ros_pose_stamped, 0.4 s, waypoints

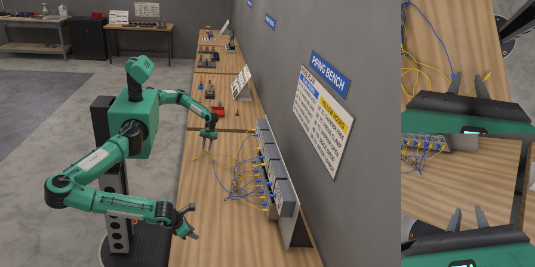R 380 -553 219, 55 27 -79, 43 -90 0, 33. L 441 253 125, -13 -29 -95, -92 40 0, 33. Base. Camera 387 -1402 1184, 1 87 -50, 100 1 3
right_pose: {position: {x: 0.3804, y: -0.5525, z: 0.2190}, orientation: {x: -0.923, y: -0.208, z: -0.316, w: 0.073}}
right_gripper: {position: 0.0335}
left_pose: {position: {x: 0.4407, y: 0.2529, z: 0.1246}, orientation: {x: 0.541, y: -0.825, z: 0.088, w: 0.134}}
left_gripper: {position: 0.0328}
base: {forward: 0.0000, left: 0.0000, turn_left: 0.000}

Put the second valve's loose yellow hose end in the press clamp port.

right_pose: {position: {x: 0.3802, y: -0.5526, z: 0.2190}, orientation: {x: -0.923, y: -0.208, z: -0.316, w: 0.073}}
left_pose: {position: {x: 0.3744, y: 0.2899, z: 0.0842}, orientation: {x: 0.323, y: -0.928, z: 0.063, w: 0.177}}
base: {forward: 0.0001, left: 0.0000, turn_left: 0.000}
